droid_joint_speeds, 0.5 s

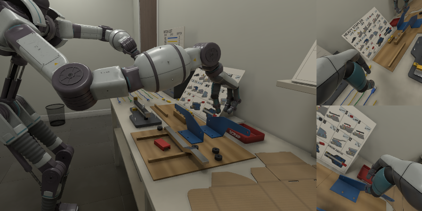R joints 75 41 -33 73 52 -68 1, 910 -410 128, 0 0 -100, 98 19 0, 21, tips 21 37 153, 30 79 155, 6 79 154. L joints 114 57 -103 126 48 -61 67, 640 150 157, 0 0 -100, -97 26 0, 13, tips 22 -35 153, 23 -82 155, 8 -54 93. Torso joints 469. Camera 534 -1143 385, 14 95 -30, 99 -14 0

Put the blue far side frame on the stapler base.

[-0.01, -0.01, 0.00, -0.02, 0.00, 0.02, -0.01, 0.82, 0.000, 0.000, 0.000, 0.000, 0.000, 0.000, 0.000, 0.000, 0.000, 0.00, 0.00, 0.00, 0.00, 0.00, 0.00, 0.00, 0.89, 0.000, 0.000, 0.000, 0.000, 0.000, 0.000, 0.000, 0.000, 0.000, 0.000]
